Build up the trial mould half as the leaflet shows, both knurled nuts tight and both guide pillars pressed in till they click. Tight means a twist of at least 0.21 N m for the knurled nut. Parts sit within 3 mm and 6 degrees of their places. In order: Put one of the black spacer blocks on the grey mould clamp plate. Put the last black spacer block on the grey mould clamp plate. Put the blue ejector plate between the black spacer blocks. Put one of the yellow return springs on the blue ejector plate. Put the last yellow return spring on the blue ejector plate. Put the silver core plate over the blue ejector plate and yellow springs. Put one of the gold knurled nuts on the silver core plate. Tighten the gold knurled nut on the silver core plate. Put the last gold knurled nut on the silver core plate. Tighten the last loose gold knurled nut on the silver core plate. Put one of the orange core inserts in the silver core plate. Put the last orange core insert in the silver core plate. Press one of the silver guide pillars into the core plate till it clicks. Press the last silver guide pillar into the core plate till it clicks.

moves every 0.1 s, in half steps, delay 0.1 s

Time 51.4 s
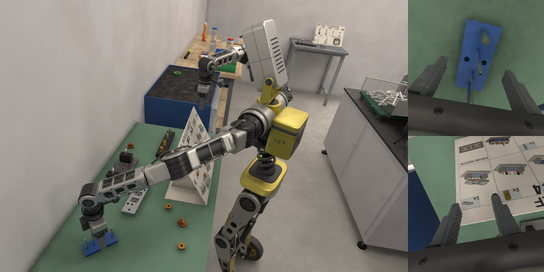C534 R511655547500600500486500401043e562598598 L423720397500600500559500419080e489639412

L500532500
L500518500
hold
hold
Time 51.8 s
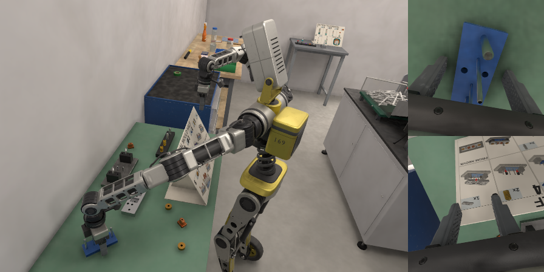C534 R511655547500600500486500401043e562598598 L424728397500600500559500419080e487643415

L500498500500500500460
L500500500500500500460
L500500500500500500460
L500500500500500500460
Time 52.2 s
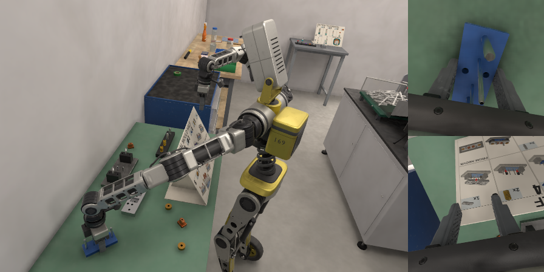C534 R511655547500600500486500401043e562598598 L423727397499600500559501419049e487643415

L500500500500500500490
L500500500500500500490
L500500500500500500490
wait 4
L500474500
L500450500
L500436500
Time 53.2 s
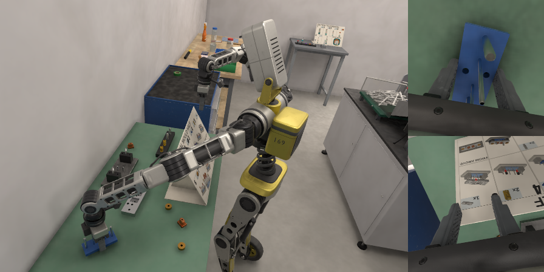C534 R511655547500600500486500401043e562598598 L423724397499600500559501419050e488642414

L500434500
L500456500
L500484500
hold
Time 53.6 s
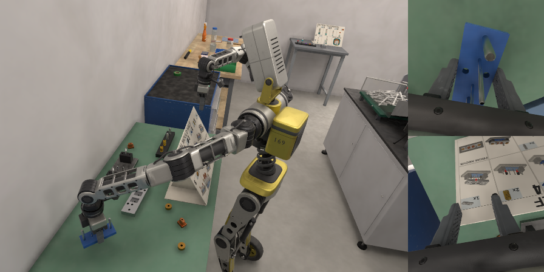C534 R511655547500600500486500401043e562598598 L423714397499600500559501419050e491637409

hold
L500470504
L501442509
L501420531500498500500
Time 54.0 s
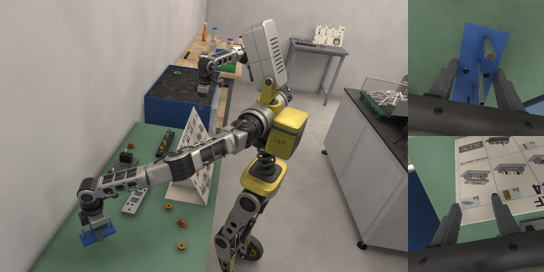C534 R511655547500600500486500401043e562598598 L423711398499600500559501419050e492636408

L501418554500496500500
L497430580500484500500e505482497
L495450596500472500500e492480510
L493470607500470500500
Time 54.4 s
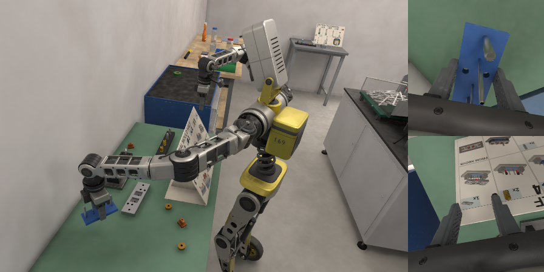C534 R511655547500600500486500401043e562597598 L423697408499600500563500423050e495632405

L494484609500472500500
L493492611500472500500
L493496611502474499500
L494498613502474499500
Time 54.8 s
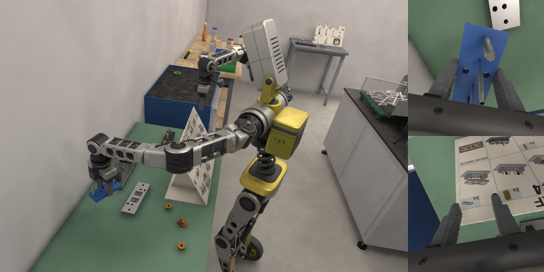C534 R511655547500600500486500401043e562597598 L422693431499600499579500438050e491629410

L493498614501474502500
L491494612501474502500
L493492611500474500500e462482567
L492494610500474500500
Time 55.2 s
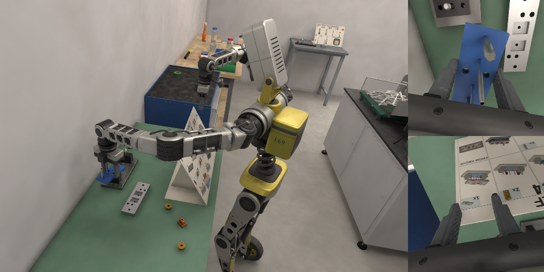C534 R511655547500600500486500401043e562597598 L420693459500600500590500457050e483627421

L491496608501474502500
L494500606500474500500
L492506603500474500500
L493530590500478500500
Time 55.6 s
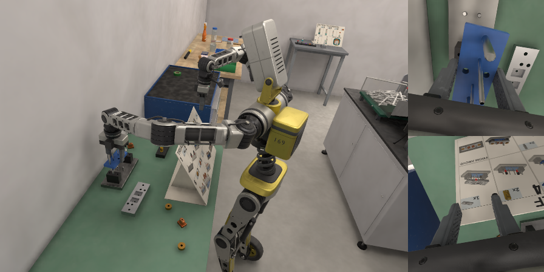C534 R511655547500600500486500401043e562597598 L419694482500600499597500476050e476626437

L493554571501484502500
L495562541501492502500
L498556516
L498536501
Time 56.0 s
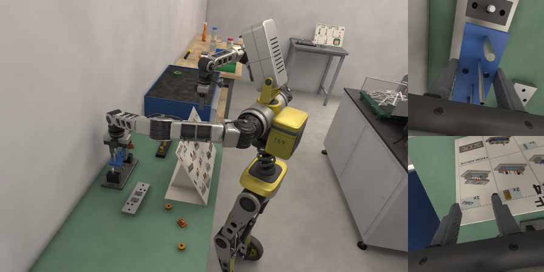C534 R511655547500600500486500401043e562597598 L418706495500600500599500486050e473631452

L499518498
L500506500
L502502499
L502498499
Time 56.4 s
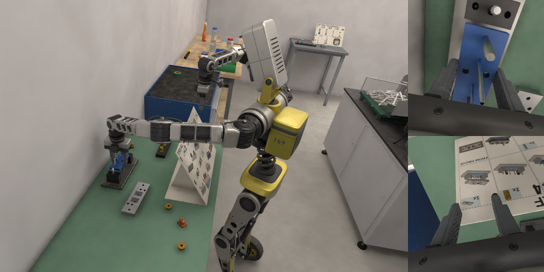C534 R511655547500600500486500401043e562598598 L417711495500600500599500486050e473634454

hold
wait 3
L500500500
L501506502
L502514503
